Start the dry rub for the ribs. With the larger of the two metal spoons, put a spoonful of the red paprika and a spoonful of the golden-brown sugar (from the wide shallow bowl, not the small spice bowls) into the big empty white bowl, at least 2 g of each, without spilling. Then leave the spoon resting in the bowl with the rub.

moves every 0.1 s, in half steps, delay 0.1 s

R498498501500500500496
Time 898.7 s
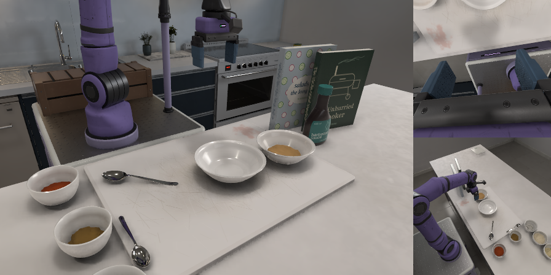C527 R505543437500600500418500443094e418459483

R488502495501496502500
R472508482503490503493
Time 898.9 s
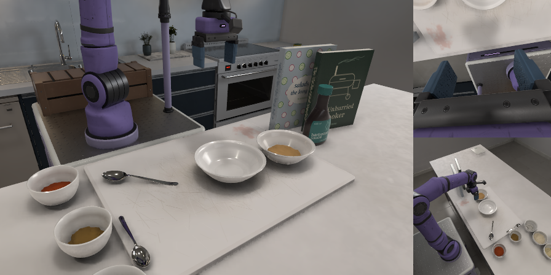C527 R504543436499600500419500442090e418459483

R453516466502484506500
R437526451505476509492
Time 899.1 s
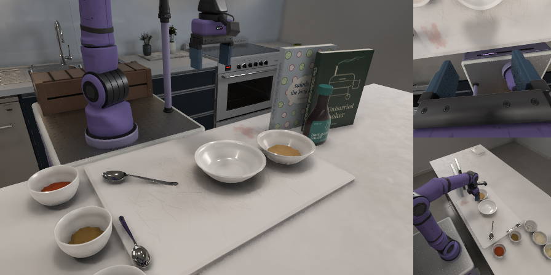C527 R501544434498600501421499439083e417459483

R429532444506472510500
R427538441506472510492
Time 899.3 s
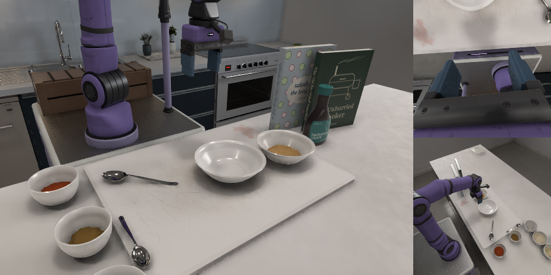C527 R492549426493600504429498429075e418459481

R428544443505470512500
R432546445505470512493
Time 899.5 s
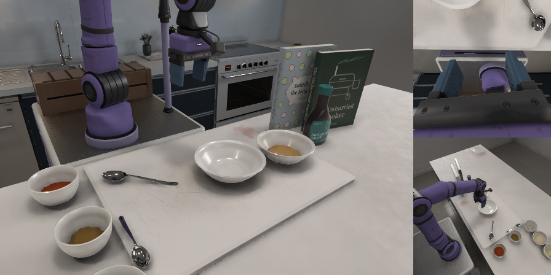C527 R484553419489599505438497422067e419459479

R433552446506472510500
R436556449506472510492
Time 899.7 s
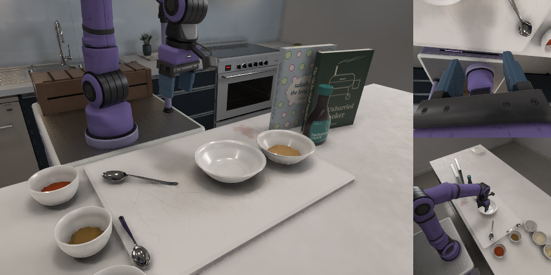C527 R479558415486599505445496417060e420459478

R440564454505472512500
R445568460503472510494
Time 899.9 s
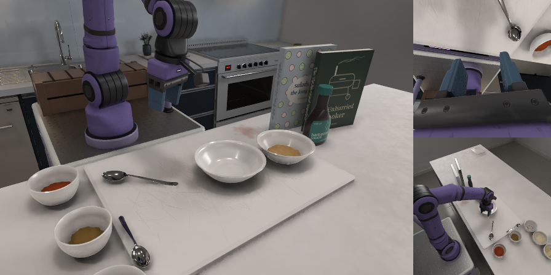C527 R472564409481598506454497411052e423460474

R451576463503472510500
R455580465505470512500
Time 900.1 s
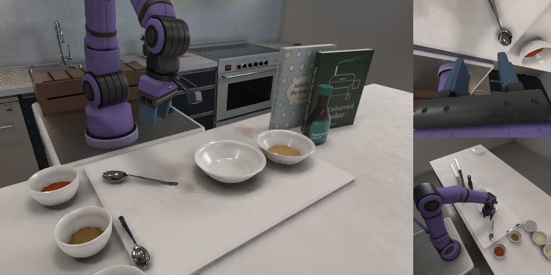C527 R466572404477597506464497407046e427461470

R459582470506472510500
R467580476505474509500
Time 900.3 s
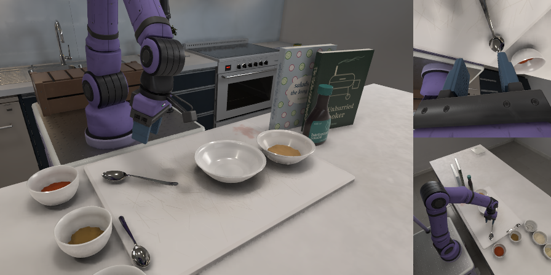C527 R461584400471596505477498403046e435464461

R476566484504478507500
R484548490502484506500
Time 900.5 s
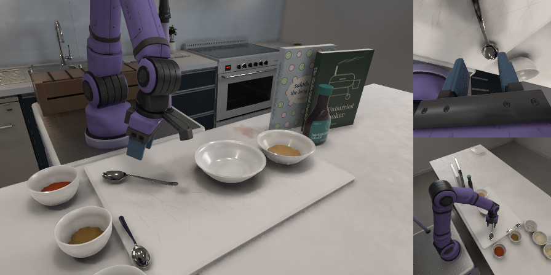C527 R458591398468595505484499401046e437465457

R490526495501490504500
R496510498
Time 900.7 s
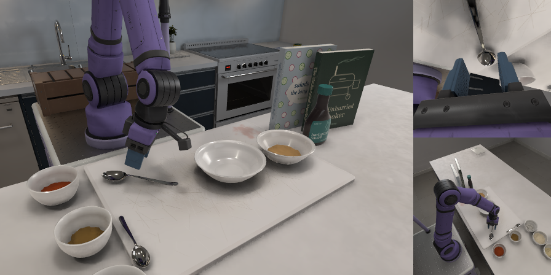C527 R457595397466594504489500401046e441467453

hold
hold
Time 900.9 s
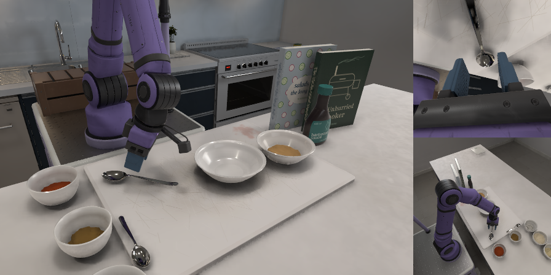C527 R457596396466594504490500400046e442468452

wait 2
R500496503
R498496504
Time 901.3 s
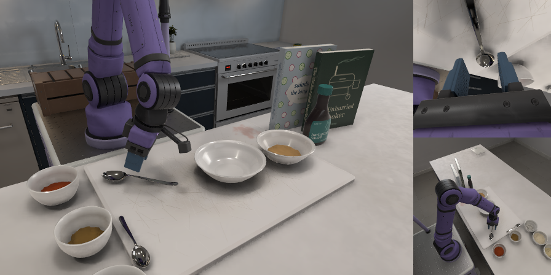C527 R457596396466594503490500401046e442468452

R498496504
hold
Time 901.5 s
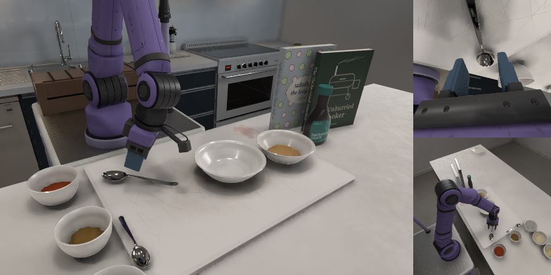C527 R457595397466594503490500401046e441468453

hold
R501502502500500500496
R511518501
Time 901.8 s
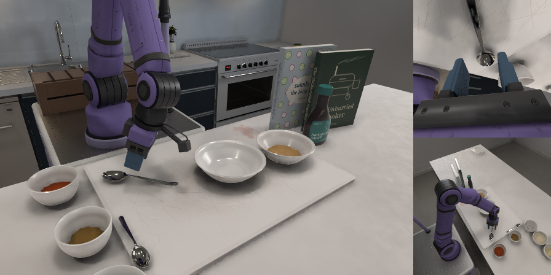C527 R457595397466594503490500401046e441468453

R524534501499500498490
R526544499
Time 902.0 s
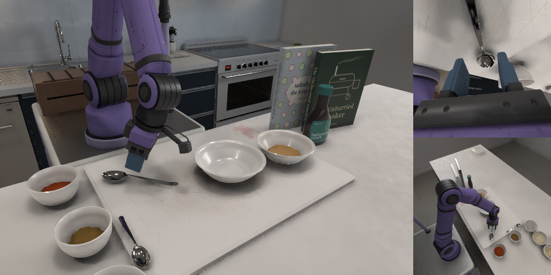C527 R458598397466594503490500401046e445470450

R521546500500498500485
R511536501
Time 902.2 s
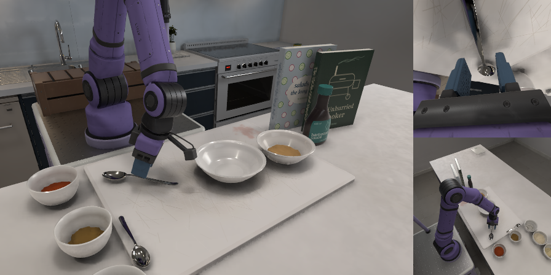C527 R461602396466594503490500401036e447471448

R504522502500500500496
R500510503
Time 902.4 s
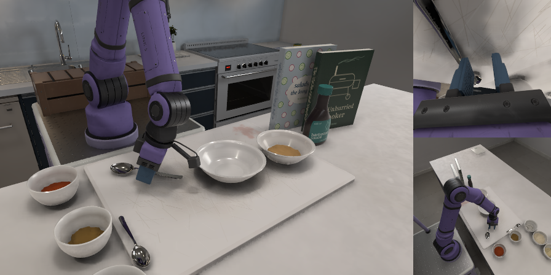C527 R462607396466594503491500400027e451474445

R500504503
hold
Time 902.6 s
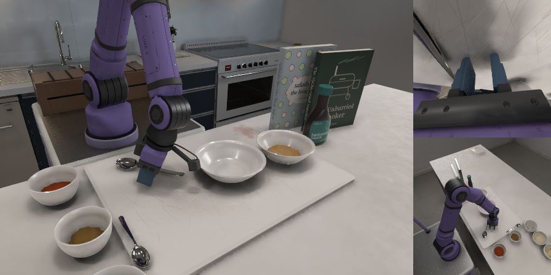C527 R462608396466594503490500400027e451474444

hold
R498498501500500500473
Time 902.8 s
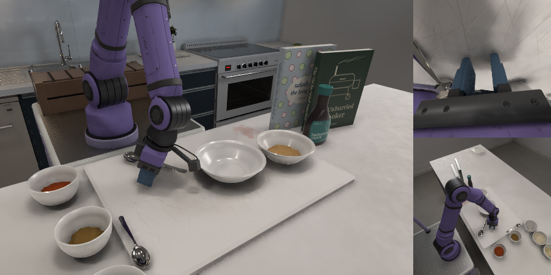C527 R462608396466594503490500400027e451474444

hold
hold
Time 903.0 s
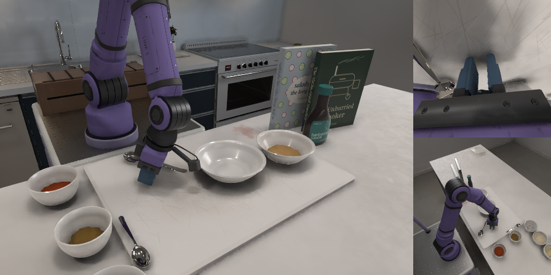C527 R462608396466594503490500400000e451474444

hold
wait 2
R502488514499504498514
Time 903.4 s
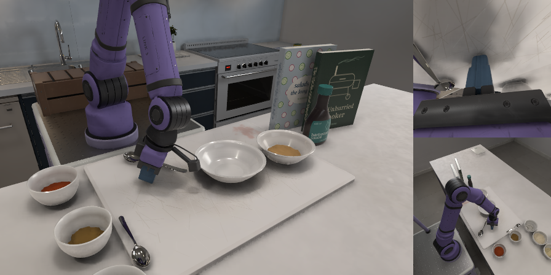C527 R462608396466594503490500400000e451474444

R502476530499510498531
R503460547500516500500
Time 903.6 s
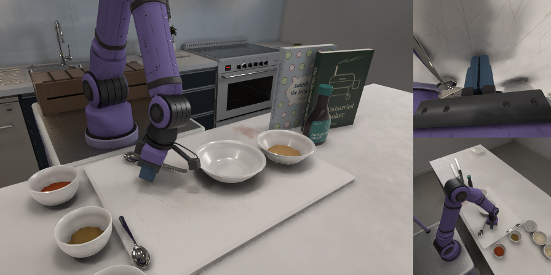C527 R463607398466594504488500401012e451473445

R501452557500522500523
R503454563500522500500
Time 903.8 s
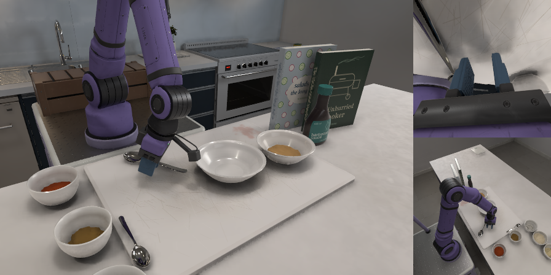C527 R463602403467594506481500402041e448471450

R503462563500520500500
R501478551500516500500
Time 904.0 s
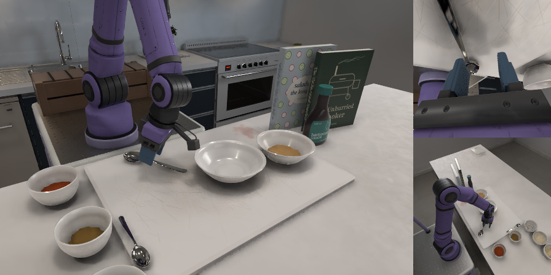C527 R463597412468594509472499404046e442466458

R498492535500512500500
R500498521
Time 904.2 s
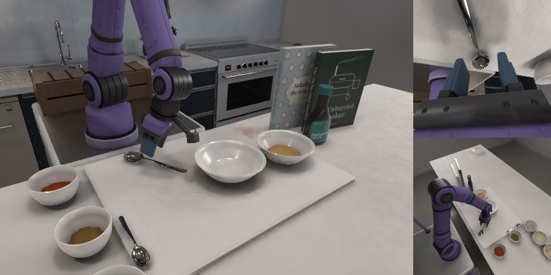C527 R463596416468594510467499406046e441466460

hold
hold
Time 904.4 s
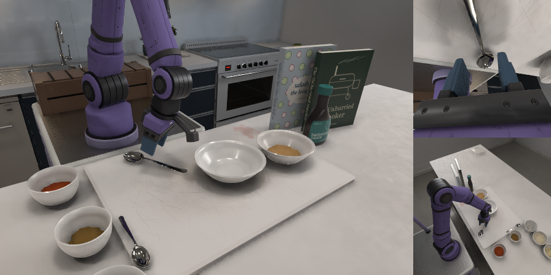C527 R463596416468594511467499406046e441465460

hold
R503502500507500496503
R506508498515502493492
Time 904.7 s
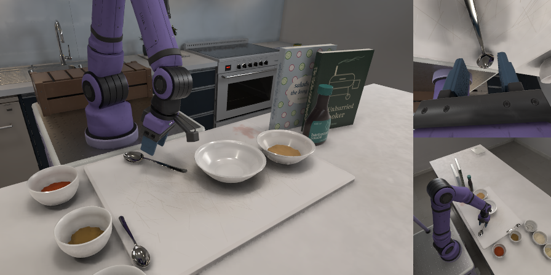C527 R463596416468594511467499406046e441465460

R509514498521502490500
R508520501522502489486
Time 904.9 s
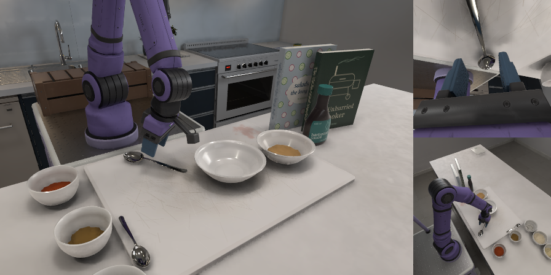C527 R464597416471594518466507406040e442467456

R506524500518502490500
R501526502510502494491
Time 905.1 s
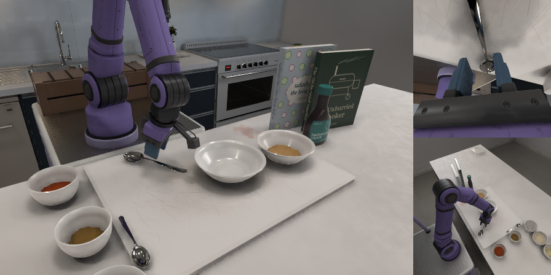C527 R465599416474594524466515407035e443468454

R500526503507500496500
R500524503506500498495e520514480
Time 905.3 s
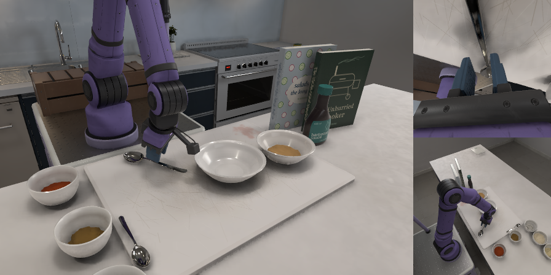C527 R466602416477593528466519408026e445469450

R500518500
R500514500500500500497
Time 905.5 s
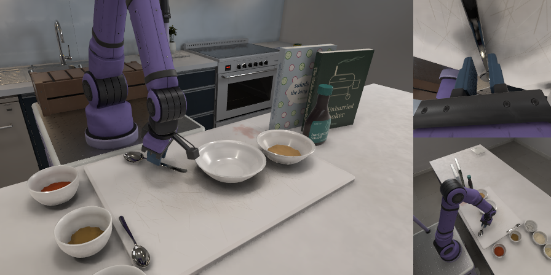C527 R466606416477592531466522409021e448471447

R498508501
hold
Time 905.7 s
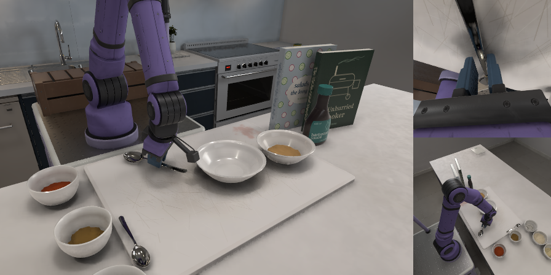C527 R466607416477592531466522409018e448472446

hold
R498498501499500498482
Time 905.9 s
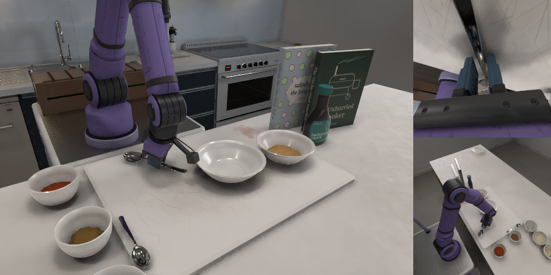C527 R466607416477592531466522409018e448472446

hold
R500500503500500500500
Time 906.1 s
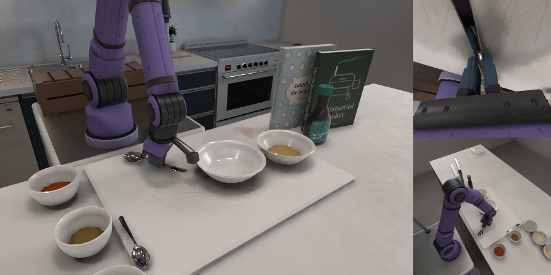C527 R466607416478593531466522409008e448472446

hold
hold
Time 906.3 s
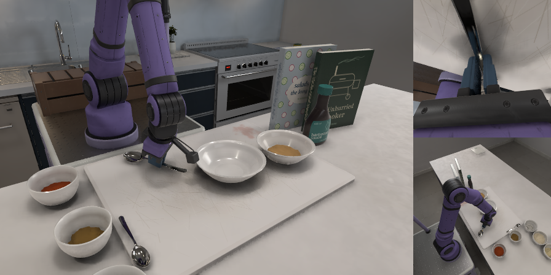C527 R466607416478592531466522409008e448472446

hold
hold
R500486500496500501500
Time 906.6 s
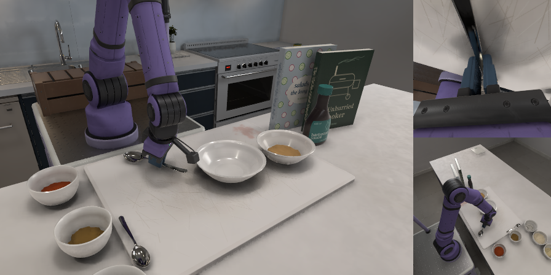C527 R466607416478592531466522409008e448472446

R499472498490500501500
R494452492482500497500
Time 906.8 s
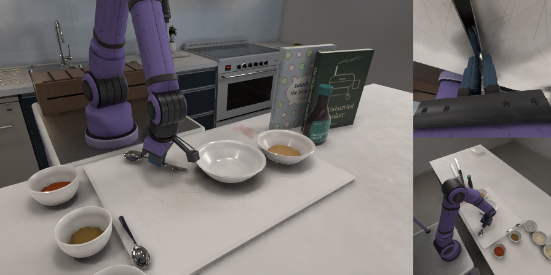C527 R466606416477593529466520408008e448471447

R487434485475502495500
R481420474472504492500
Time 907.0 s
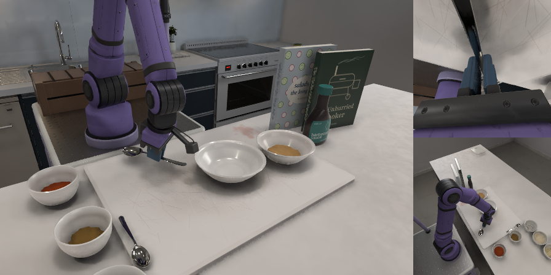C527 R465600414479595522466513407008e444469452

R473414465471504488500
R464424454472506482500
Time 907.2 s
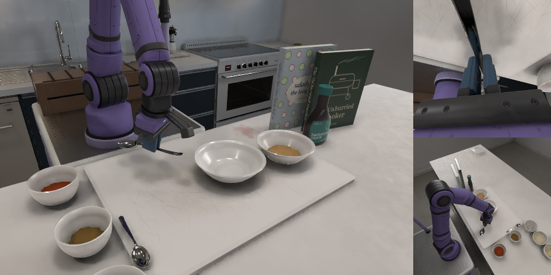C527 R463591411483598512465505407008e436464460

R455436447475506477500
R451452442481504471500
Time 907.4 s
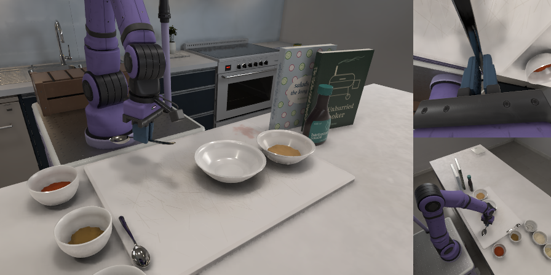C527 R459583405491600502463498407008e427461467

R447460437484504469500
R444464437484504466500
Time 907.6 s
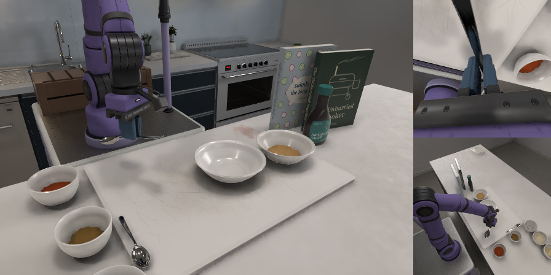C527 R453579399502600496461497408008e421460471

R441466440484504466500
R438470442484504466500
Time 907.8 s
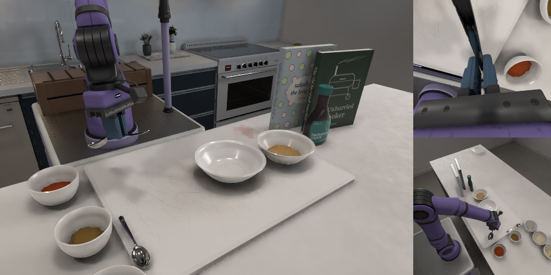C527 R446574390518598489459497409008e416459474

R438474442484504466500
R439480447484504466500
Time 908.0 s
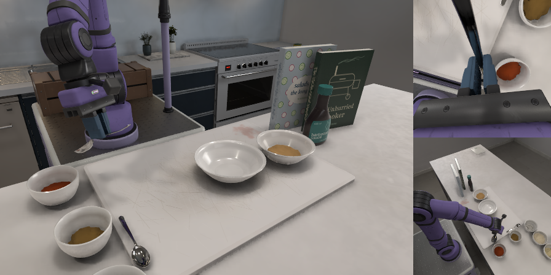C527 R441572385527595484457497410008e415459473

R444488453484502466500
R456500467485502470500
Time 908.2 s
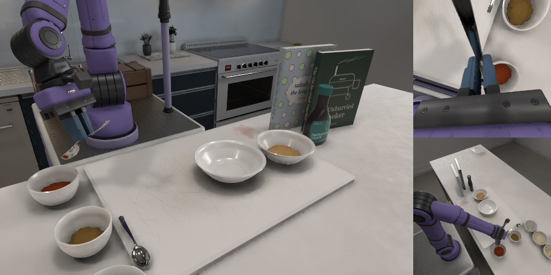C527 R434570379539590479456498410008e414460471

R470512481488502476500
R482516491490500482500
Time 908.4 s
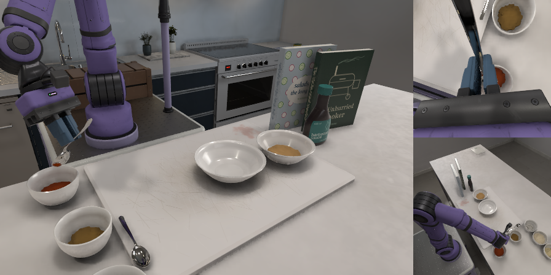C527 R430571375547584474455498411008e414460467

R492514499492500488500
R495506504
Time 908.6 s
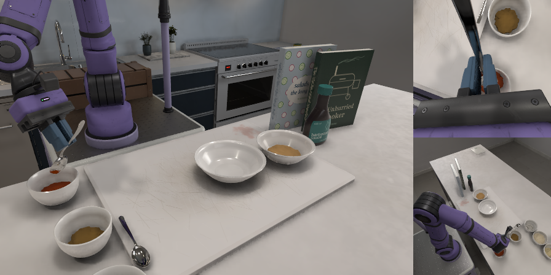C527 R428573374553580472455498411008e415461464

R498500504
hold
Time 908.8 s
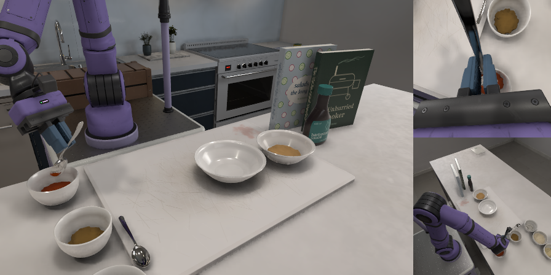C527 R428574375553579471455498411008e415461463

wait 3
R501498504
hold
